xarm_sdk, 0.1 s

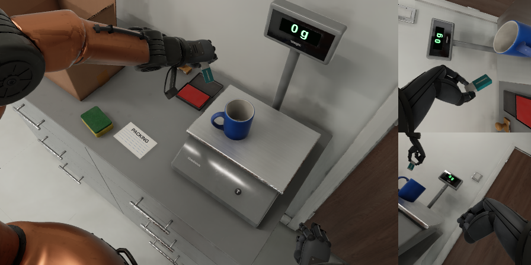R 472 -333 1035, 71 41 -58, 61 6 79, 0, tips 18 37 68, 15 40 105, 5 36 63, -8 33 56. L 657 73 1133, 45 26 -85, -77 59 -23, 8, tips 13 -25 104, 13 -54 105, 5 -38 53, -8 -36 47. Camera 174 -274 1705, 44 33 -83, 61 -79 1
right.set_servo_cartesian([471.8, -333.0, 1034.6, 126.1, -12.2, 111.4])
right.set_gripper_position(0)
right.move_thumb(17.7, 36.8, 67.6)
right.move_index(14.6, 40.2, 104.6)
right.move_middle(5.4, 36.5, 62.5)
right.move_ring(-8.4, 33.3, 56.0)
left.set_servo_cartesian([656.5, 72.9, 1133.4, -165.0, 28.3, -120.2])
left.set_gripper_position(89)
left.move_thumb(12.8, -25.1, 104.1)
left.move_index(12.6, -54.2, 105.0)
left.move_middle(5.5, -38.0, 52.7)
left.move_ring(-8.3, -35.8, 46.5)

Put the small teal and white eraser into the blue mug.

right.move_thumb(18.1, 37.3, 68.3)
right.move_index(14.6, 39.7, 104.8)
right.move_middle(5.4, 36.2, 62.6)
right.move_ring(-8.4, 33.1, 56.4)
left.set_servo_cartesian([655.8, 39.5, 1137.0, -166.9, 34.9, -127.8])
left.set_gripper_position(0)
left.move_thumb(14.1, -40.8, 99.0)
left.move_index(15.0, -39.7, 99.9)
left.move_ring(-8.2, -35.8, 46.4)
